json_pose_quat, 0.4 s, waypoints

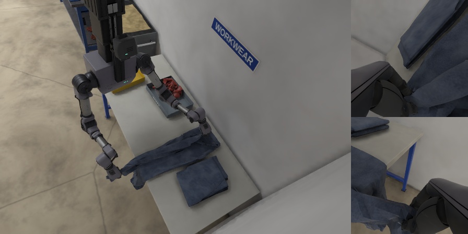R 486 -256 837, -19 36 -91, 97 -9 -23, 0, tips 14 39 125, 21 51 126, 5 52 126, -11 47 122, -28 49 109. L 624 449 901, 3 25 -97, -98 17 1, 0, tips 14 -38 125, 21 -50 125, 5 -51 126, -11 -47 122, -28 -49 110. Base. Camera 1033 -493 2415, -36 46 -81, 62 77 16
{"right": {"position": [0.486, -0.256, 0.837], "rotation": [0.203, -0.735, -0.644, -0.051], "gripper": 0.000, "thumb": [0.014, 0.039, 0.125], "index": [0.021, 0.051, 0.126], "middle": [0.005, 0.052, 0.126], "ring": [-0.011, 0.047, 0.122], "little": [-0.028, 0.049, 0.109]}, "left": {"position": [0.624, 0.449, 0.901], "rotation": [0.092, -0.637, 0.760, 0.085], "gripper": 0.000, "thumb": [0.014, -0.038, 0.125], "index": [0.021, -0.050, 0.125], "middle": [0.005, -0.051, 0.126], "ring": [-0.011, -0.047, 0.122], "little": [-0.028, -0.049, 0.110]}, "base": [0.000, 0.000, 0.000]}

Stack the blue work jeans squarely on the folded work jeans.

{"right": {"position": [0.487, -0.256, 0.837], "thumb": [0.020, 0.077, 0.105], "index": [0.019, 0.028, 0.115], "middle": [0.005, 0.039, 0.120], "ring": [-0.010, 0.047, 0.122], "little": [-0.029, 0.048, 0.109]}, "left": {"thumb": [0.020, -0.076, 0.105], "index": [0.019, -0.028, 0.114], "middle": [0.005, -0.038, 0.120], "ring": [-0.011, -0.047, 0.121], "little": [-0.029, -0.049, 0.110]}, "base": [0.054, -0.010, 0.002]}
